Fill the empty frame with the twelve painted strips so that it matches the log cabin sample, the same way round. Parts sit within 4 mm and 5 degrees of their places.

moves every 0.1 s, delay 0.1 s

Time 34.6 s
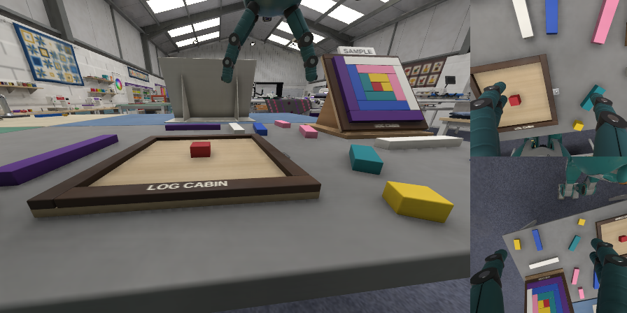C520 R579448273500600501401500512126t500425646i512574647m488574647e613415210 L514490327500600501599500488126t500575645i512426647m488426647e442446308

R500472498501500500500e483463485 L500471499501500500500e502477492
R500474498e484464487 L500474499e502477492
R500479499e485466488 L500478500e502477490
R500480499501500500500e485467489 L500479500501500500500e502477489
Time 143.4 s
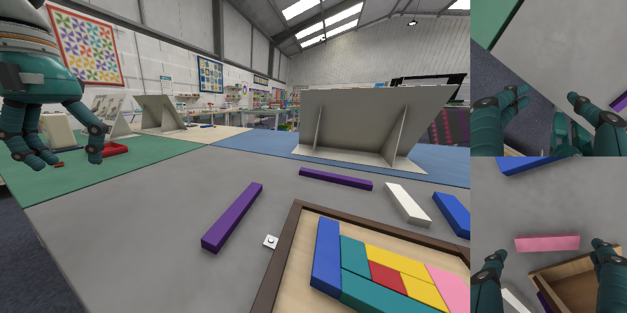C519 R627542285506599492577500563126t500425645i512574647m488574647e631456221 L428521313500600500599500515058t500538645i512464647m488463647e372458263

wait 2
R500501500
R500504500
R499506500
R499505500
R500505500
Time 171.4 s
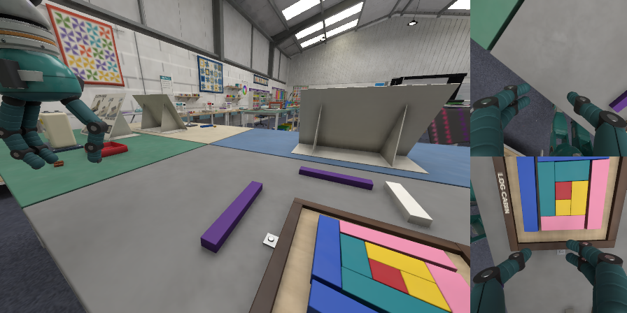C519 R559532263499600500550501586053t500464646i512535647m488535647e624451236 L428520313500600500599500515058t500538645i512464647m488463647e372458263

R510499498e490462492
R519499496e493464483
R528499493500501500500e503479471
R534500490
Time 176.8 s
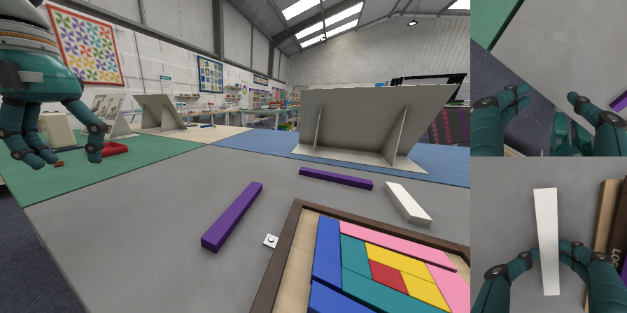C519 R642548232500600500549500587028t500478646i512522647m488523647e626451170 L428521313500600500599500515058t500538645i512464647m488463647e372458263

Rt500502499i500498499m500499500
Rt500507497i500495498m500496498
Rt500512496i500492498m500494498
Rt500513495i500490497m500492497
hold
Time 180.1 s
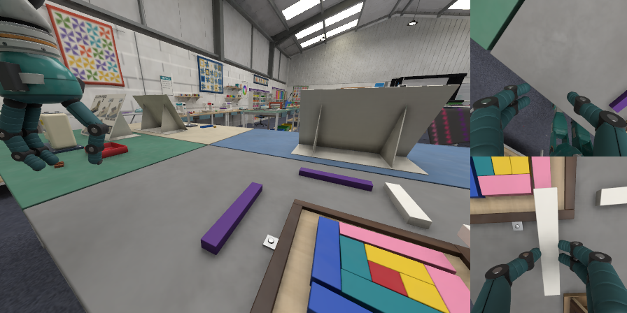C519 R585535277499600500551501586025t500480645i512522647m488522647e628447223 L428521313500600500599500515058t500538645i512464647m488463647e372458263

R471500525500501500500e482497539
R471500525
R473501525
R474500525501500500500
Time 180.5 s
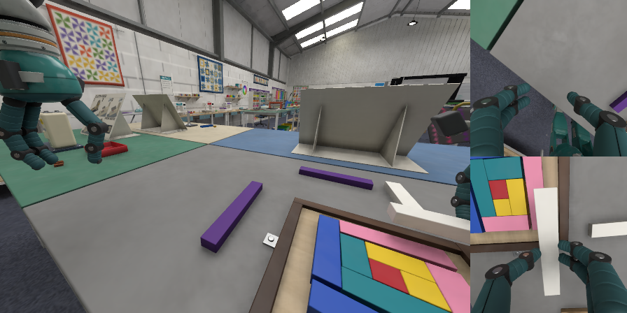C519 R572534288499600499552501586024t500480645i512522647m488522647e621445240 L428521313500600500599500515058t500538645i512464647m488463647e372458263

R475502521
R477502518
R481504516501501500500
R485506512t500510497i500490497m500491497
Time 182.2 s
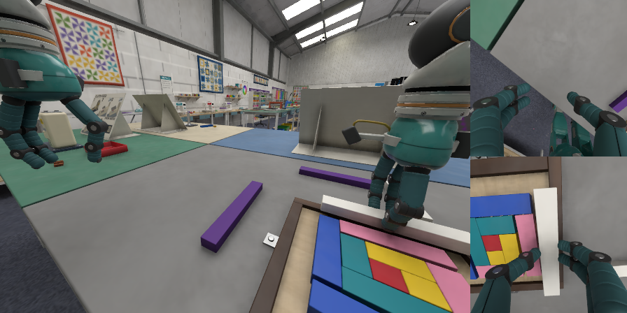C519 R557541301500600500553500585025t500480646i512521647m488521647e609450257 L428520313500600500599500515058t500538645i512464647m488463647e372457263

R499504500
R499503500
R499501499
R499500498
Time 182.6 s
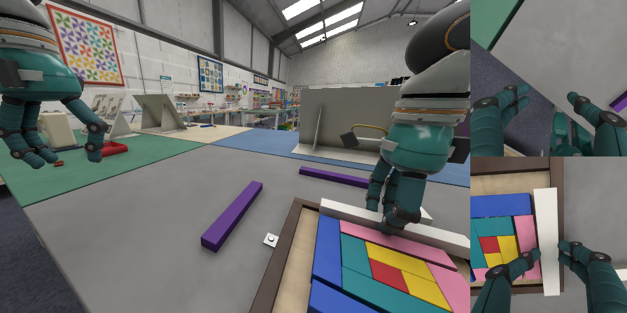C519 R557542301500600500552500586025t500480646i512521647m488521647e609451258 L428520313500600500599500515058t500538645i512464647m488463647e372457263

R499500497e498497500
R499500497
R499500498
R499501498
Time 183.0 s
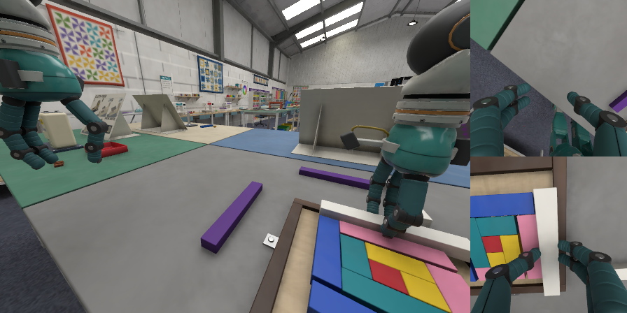C519 R557543300500600500552500586025t500480646i512521647m488521647e608450258 L428521313500600500599500515058t500538645i512464647m488463647e372458263

R499500498
R499500498
hold
hold
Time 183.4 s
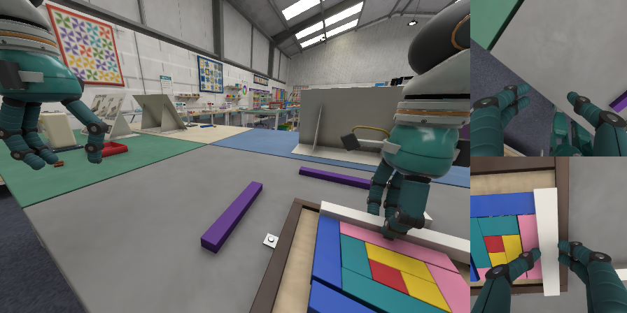C519 R556542299500600500552500586024t500480646i512521647m488521647e608450258 L428521313500600500599500515058t500538645i512464647m488463647e372458263

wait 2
R499501500
hold
R499501499
R499501500498500500500
R499501500497500501500
R500501501497500502500
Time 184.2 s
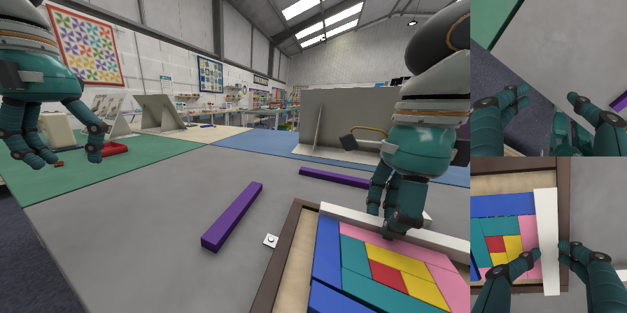C519 R556543299499600498552502586024t500480646i512521647m488522647e608450258 L428521313500600500599500515058t500538645i512464647m488463647e372458263

R500501501497500502500
R500501501496500502500
R500501501496500503500
R501501501496500503500
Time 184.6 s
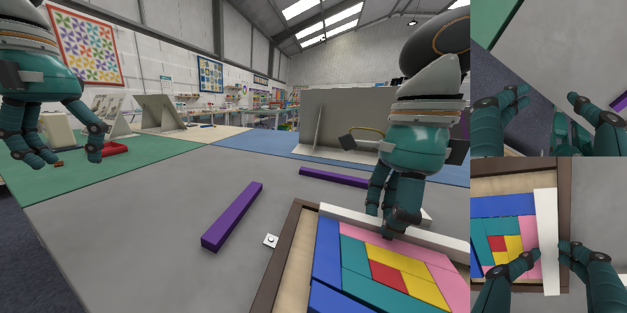C519 R556543300496600493552508585024t500480646i512521647m488522647e608452259 L428521313500600500599500515058t500538645i512464647m488463647e372458263

R501501501496500502500
R501500501496500502500
R501500501497500502500
R501501502497500502500
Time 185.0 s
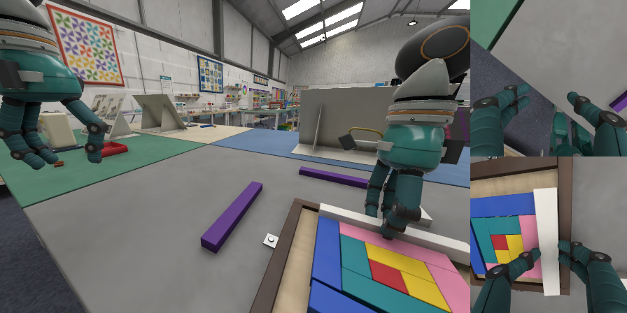C519 R556543300492599487551515585025t500480646i512521647m488521646e608454259 L428521313500600500599500515058t500538645i512464647m488463647e372458263

R500501501496500502500
R500501501496500502500
R500500501496500502500
R501500501497500502500
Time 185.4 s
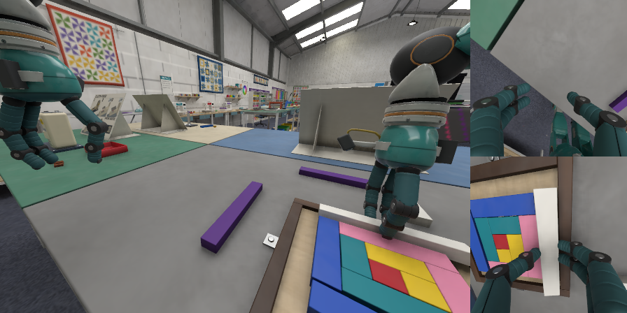C519 R556544300489598481551522583025t500480646i512521647m488521646e608455260 L428521313500600500599500515058t500538645i512464647m488463647e372458263

hold
hold
hold
Rt500505499i500495499m500495499
Rt500501500i500499500m500499500
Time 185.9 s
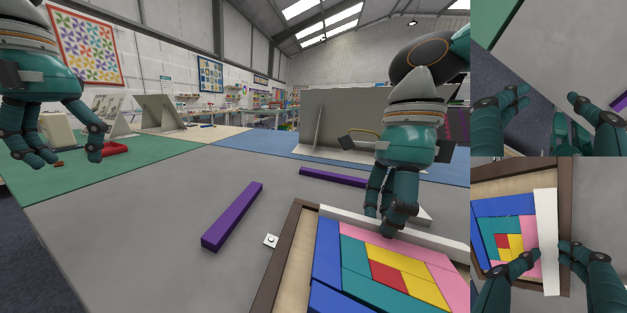C519 R556544300488597479550524583025t500480646i512521647m488521646e607456260 L428521313500600500599500515058t500538645i512464647m488463647e372458263

Rt500499500i500502500m500502500
Rt500498500i500503500m500503500
Rt500496500i500504500m500504500
Ri500504500m500504500
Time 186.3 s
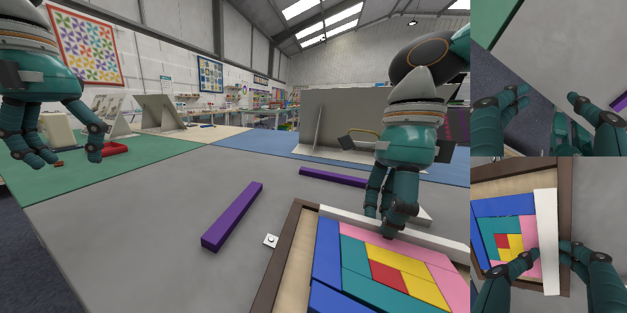C519 R556544300488597479550524583028t500478646i512523647m488523647e607456260 L428521313500600500599500515058t500538645i512464647m488463647e372458263

Rt500496500i500502500m500502500
hold
hold
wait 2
Ri500501500
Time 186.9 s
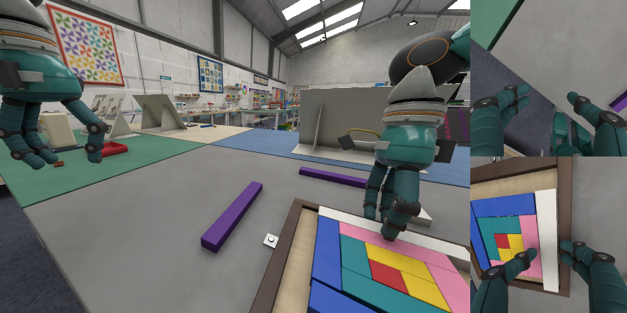C519 R556544300488597479550524583036t500473646i512526647m488526647e607456260 L428521313500600500599500515058t500538645i512464647m488463647e372458263

R500499500
R500496500t500500499i500501499
R500493500
R500491500
R500490500
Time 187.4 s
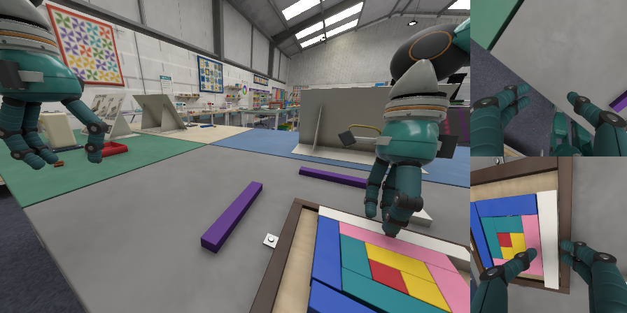C519 R556541300488597479550524583036t500473645i512526646m488526647e608456260 L428521313500600500599500515058t500538645i512464647m488463647e372458263

R500491500i500500501
R500494500
hold
Ri500499500
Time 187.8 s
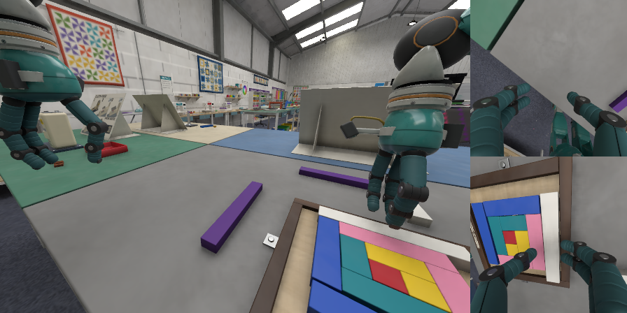C519 R556538300488597479550524583036t500473645i512527647m488526647e608454259 L428521313500600500599500515058t500538645i512464647m488463647e372458263

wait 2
R501498505t500491500i500508500m500508500
R503495512501500499500i500509500m500509500
R506493523502501498500e491496507
R509493533504501498500
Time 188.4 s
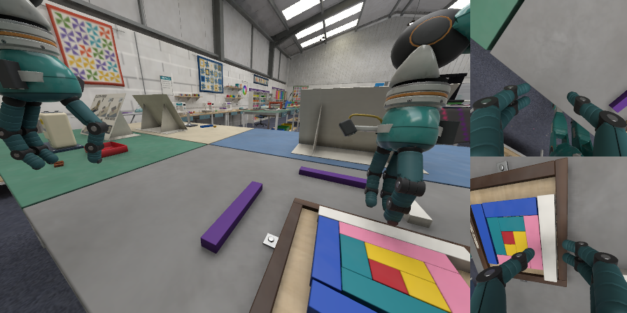C519 R557537303488597480550523583047t500467645i512531647m488531647e607454260 L428521313500600500599500515058t500538645i512464647m488463647e372458263

R510496542505500497500
R510499547505500496500
R510500548506501497500
R511500547506501497500
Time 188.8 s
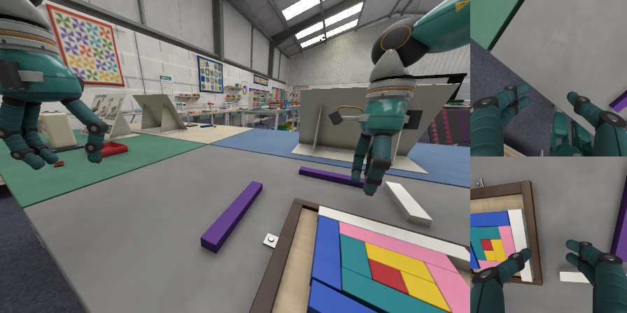C519 R561535320492599486552516584053t500464645i512535647m488535647e600455266 L428520313500600500599500515058t500538645i512464647m488463647e372458263

R511501546506501496500
R509503546506501496500
R509507543506501497500
R509512537505500497500
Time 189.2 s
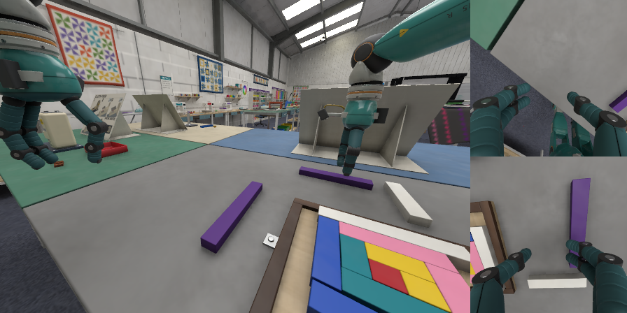C519 R566536341497600494554507584054t500464645i512535647m488535647e588462274 L428520313500600501599500515058t500538645i512464647m488463647e372458263

R508512526504500497500
R504509515
R502505507
hold
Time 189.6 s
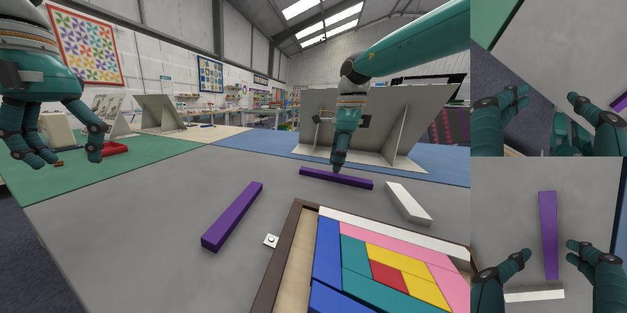C519 R569540353500600499554501584054t500464645i512535647m488535647e574470279 L428520313500600500599500515058t500538645i512464647m488463647e372458263

hold
hold
R500502500
R500504500
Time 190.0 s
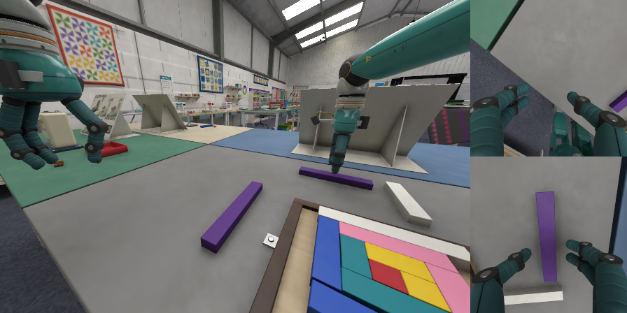C519 R569541353500600499554501584054t500464645i512535647m488535647e573471280 L428520313500600500599500515058t500538645i512464647m488463647e372458263

R499506500
R499506500
R499506500500499500500
R499506500
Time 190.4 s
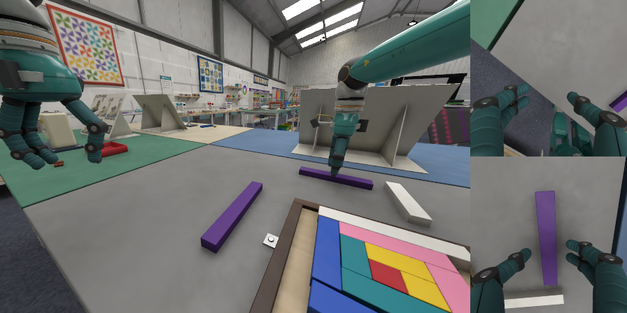C519 R569543353500600499554500584054t500464645i512535647m488535647e573472280 L428521313500600500599500515058t500538645i512464647m488463647e372458263

R499506500
R499505501
R499505500
R500506500
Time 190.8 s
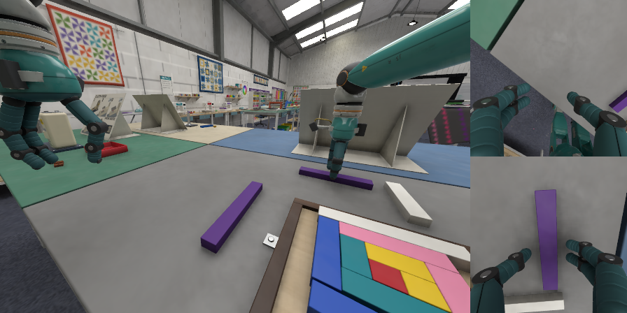C519 R569545353500600499554500584054t500464645i512535647m488535647e571474280 L428520313500600500599500515058t500538645i512464647m488463647e372458263

R501506500
R500506499
R500504500
R500502500
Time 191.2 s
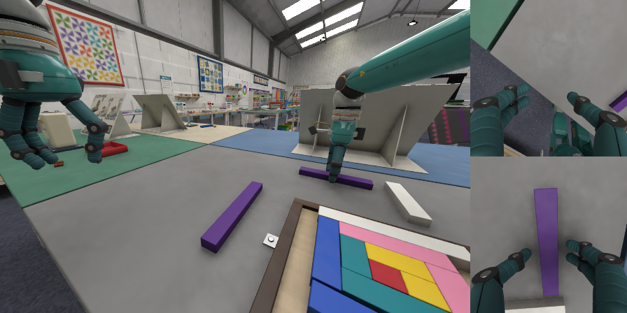C519 R568548353500600499554501584054t500464645i512535647m488535647e571476280 L428520313500600500599500515058t500538645i512464647m488463647e372458263

hold
hold
hold
R500499500t500505500i500495500m500495500
R500498500
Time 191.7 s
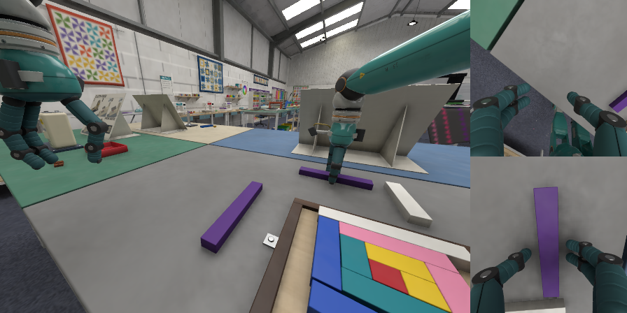C519 R568548353500600499554500584053t500464645i512535647m488535647e571476280 L428520313500600500599500515058t500538645i512464647m488463647e372458263

Ri500495500m500495500
R500499500t500505500i500495500m500495500
Rt500505500i500495500m500495500
Ri500495500m500495500
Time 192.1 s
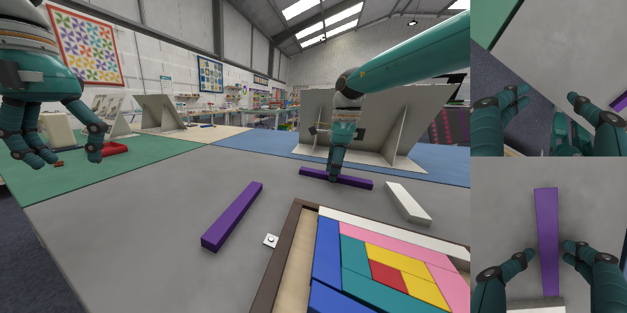C519 R568548353500600499554500584042t500470645i512529647m488529647e571476280 L428520313500600500599500515058t500538645i512464647m488463647e372458263

Rt500505500i500495500m500495500
Rt500504500i500495500m500495500
Rt500504500i500495500m500495500
Rt500504500i500495500m500495500
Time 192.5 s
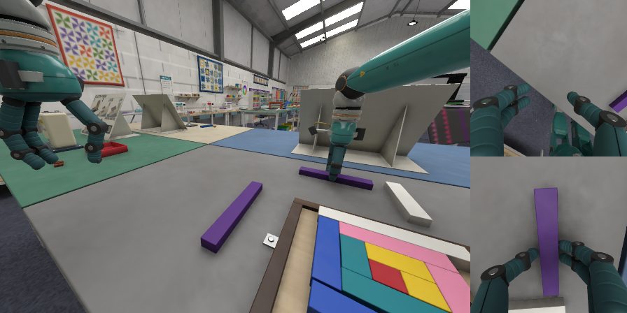C519 R569548353500600499554500584030t500476645i512523647m488523647e571476280 L428520313500600500599500515058t500538645i512464647m488463647e372458263

Rt500504500i500494500m500495500
Rt500501500i500499500m500499500
Rt500504499i500496499m500496499
Rt500508497i500494497m500493497
Rt500511496i500491497m500491497
Ri500492497m500492497
Rt500511497i500491498m500492498
R500498500
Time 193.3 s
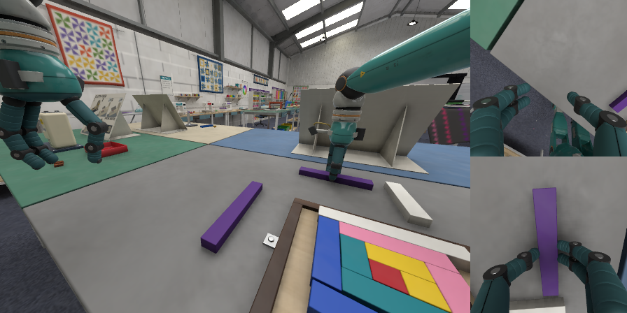C519 R568548353500600499554501584025t500478645i512520647m488520646e571476280 L428521313500600500599500515058t500538645i512464647m488463647e372458263

R500497500
R500494499i500491497m500491497
R499491498
R498487497500502500500
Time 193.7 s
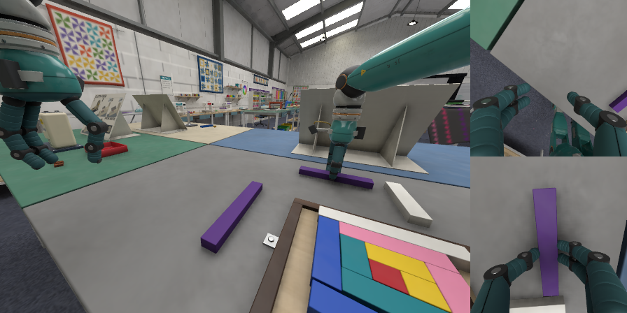C519 R568546353500600499553501584025t500478645i512520647m488520647e572474280 L428521313500600500599500515058t500538645i512464647m488463647e372458263

R496486495500504500500
R493487491500508500500
R489490486500511501500e518478493
R486491482500514501500
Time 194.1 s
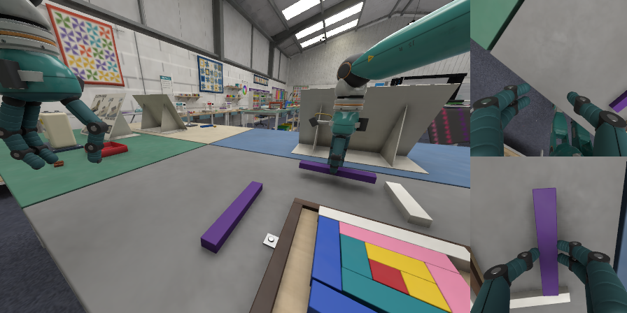C519 R566541351500600500559500581025t500478645i512520647m488520646e578468278 L428520313500600500599500515058t500538645i512464647m488463647e372458263

R484492479500517500500
R482495477499517500500
R482494478500517500500
R482495478500518500500
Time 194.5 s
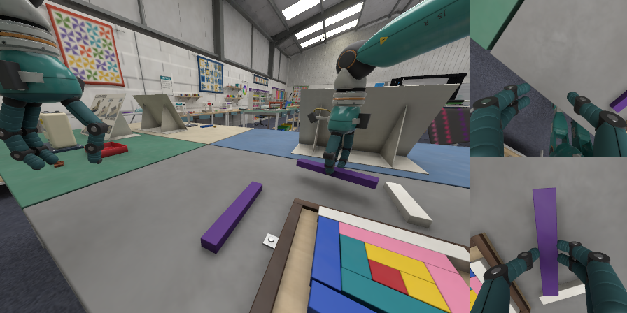C519 R559538342500600500576500565025t500478645i512520647m488520646e585459275 L428521313500600500599500515058t500538645i512464647m488463647e372458263

R482495478499518501500
R482495478499518501500
R483496479500518500500
R482496479500517500500
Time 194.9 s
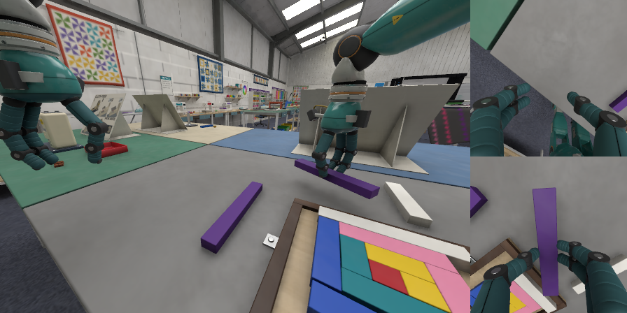C519 R551536332499600500591501542025t500478645i512520647m488520646e589453272 L428521313500600500599500515058t500538645i512464647m488463647e372458263

R481496478499517500500
R482496479500518500500
R482498479500518500500
R482499478500517501500
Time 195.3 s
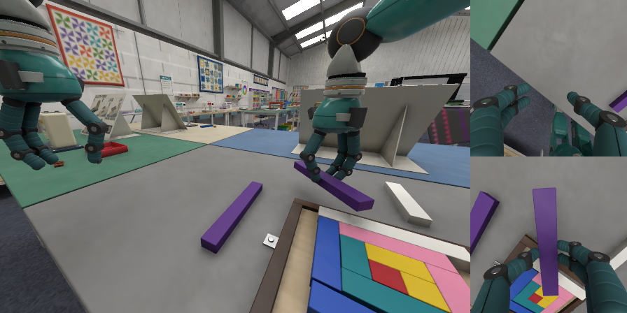C519 R543534323500600500599500516025t500478645i512520647m488520646e589447270 L428521313500600500599500515058t500538645i512464647m488463647e372458263

R482499477499517500500
R482499477499518500500e493487499
R482500478500518500500
R482500478500517500500
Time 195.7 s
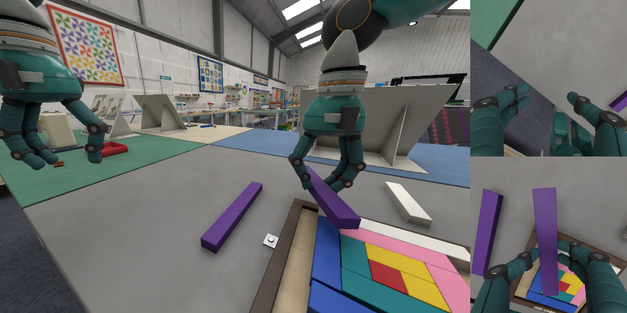C519 R535534313500600500599500490025t500478645i512520647m488520646e587442270 L428521313500600500599500515058t500538645i512464647m488463647e372458263

R483500478499517500500
R484502480499517501500
R485504482500516500500
R488507487500514500500
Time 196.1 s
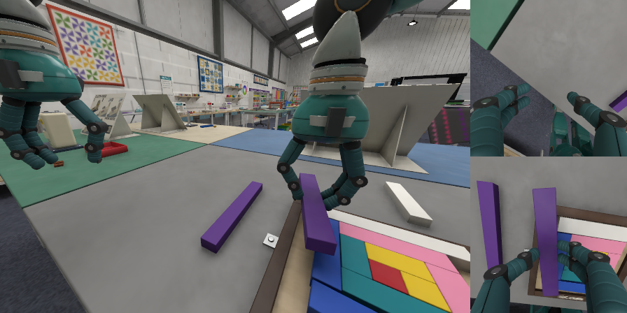C519 R528534303499600500593501464025t500478645i512520647m488520646e584438270 L428520313500600500599500515058t500538645i512464647m488463647e372458263

R491510491500511500500
R494511493500507500500
R496509494
R497506496t500512496m500492498
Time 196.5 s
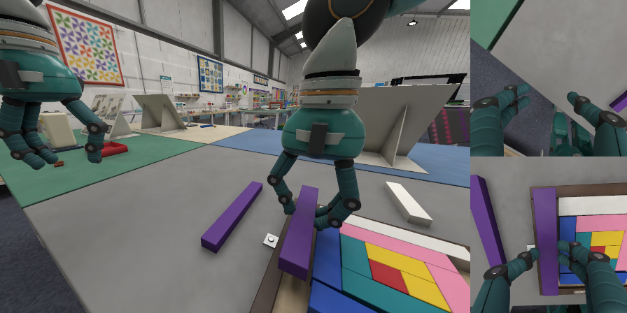C519 R524538299500600500586500449025t500478645i512520647m488520646e580438271 L428521313500600500599500515058t500538645i512464647m488463647e372458263

R498503498
R499501499
hold
hold
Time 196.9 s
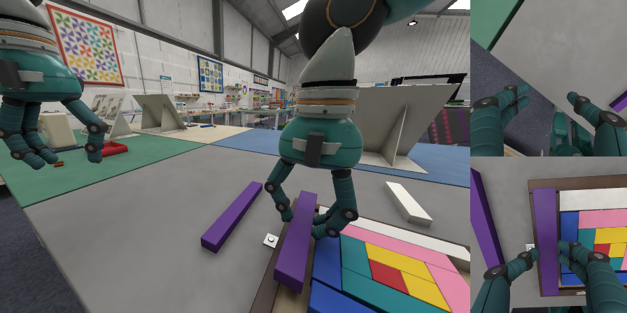C519 R523540297500600500586500449025t500478645i512520647m488520647e579439272 L428521313500600500599500515058t500538645i512464647m488463647e372458263

R500500500500501500500
R501501500
R501503501
R501504501
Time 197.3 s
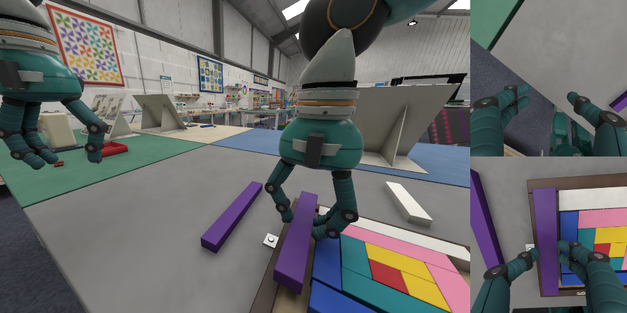C519 R523540297500600500586500448025t500478645i512520647m488520647e579439272 L428521313500600500599500515058t500538645i512464647m488463647e372458263

R500504500e497500501
R501504500
R501503501
R501502500
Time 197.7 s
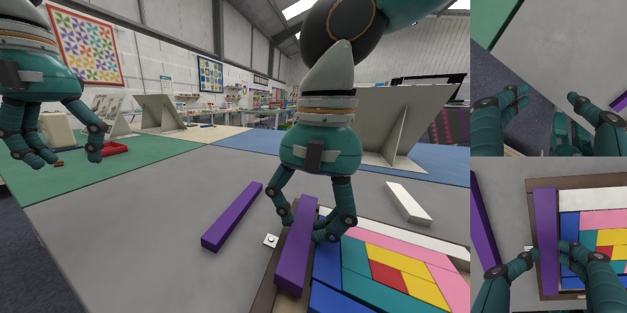C519 R523542298500600500586500448025t500478645i512520647m488520647e578439272 L428520313500600500599500515058t500538645i512464647m488463647e372458263

R501501499
R502500499
R502500499
R502500499
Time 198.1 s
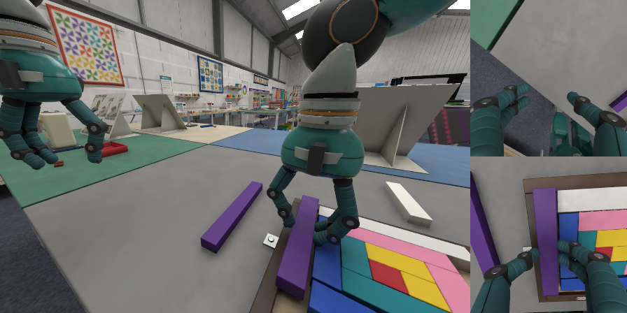C519 R524542297500600500586500448025t500478645i512520647m488520647e579440272 L428521313500600500599500515058t500538645i512464647m488463647e372458263

R502500499
R502500499
hold
R501500499
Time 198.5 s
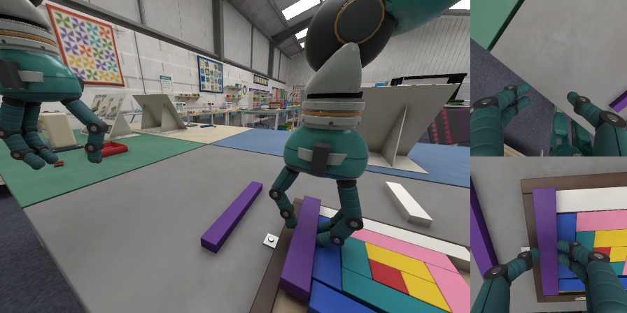C519 R524542297500600500586500448025t500478645i512520647m488520647e579439272 L428521313500600500599500515058t500538645i512464647m488463647e372458263

hold
hold
hold
R500500500499501499500
R499500500499501498500
